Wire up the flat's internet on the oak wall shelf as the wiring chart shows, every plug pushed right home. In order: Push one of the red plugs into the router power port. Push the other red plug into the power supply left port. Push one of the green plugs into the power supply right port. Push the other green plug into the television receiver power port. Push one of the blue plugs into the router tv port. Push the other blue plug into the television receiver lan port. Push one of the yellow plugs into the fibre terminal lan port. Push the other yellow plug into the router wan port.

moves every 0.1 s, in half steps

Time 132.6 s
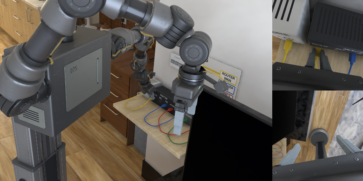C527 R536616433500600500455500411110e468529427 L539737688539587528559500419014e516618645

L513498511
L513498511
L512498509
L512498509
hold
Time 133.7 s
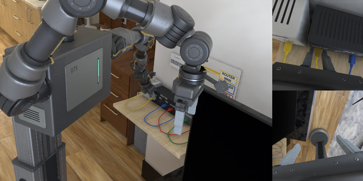C527 R537616433500600500454500411110e468529427 L540736689541587529559500419030e516618644

L498498498
L496496496
L492488494
L488476491500500500505
L481460485502500498500
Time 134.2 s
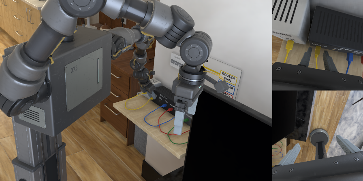C527 R537616433500600500454500411110e468529427 L538733688541586529559500419035e516615645

L473452478502502498513
L467448474502504494500
L466452472504508492512
L462454470504510492500
L462456470505510490512
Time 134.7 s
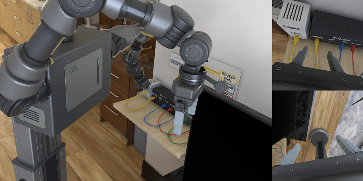C527 R537616433500600500454500411110e468529427 L530721681547583530554500416067e517606645

L460458468505510490500
L458462463505512490510
L460464462505512490500
L460468464505512490507
L471478474504508492500
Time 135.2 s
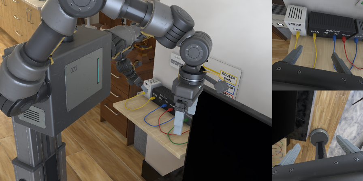C527 R537616433500600500454500411110e468529427 L520712672555578529547500411089e516607645

L483488485
L490492491500504496500
L491494489
L489494489500504496500
L491492489
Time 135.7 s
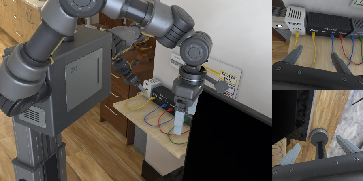C527 R537616433500600500454500411110e468529427 L517710669558576528544499410089e514610646

L490492491502502498500
L492492492
L494494492500502498506
L496496496
L498498498500502500500
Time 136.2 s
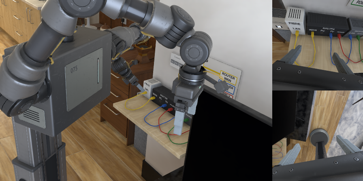C527 R537616433500600500454500411110e468529427 L516708668559575528543500410095e514611646

L500500500
hold
hold
hold
hold
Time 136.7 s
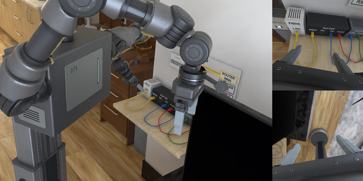C527 R537616433500600500454500411110e468529427 L516708668559576528543500410095e514611646

hold
hold
hold
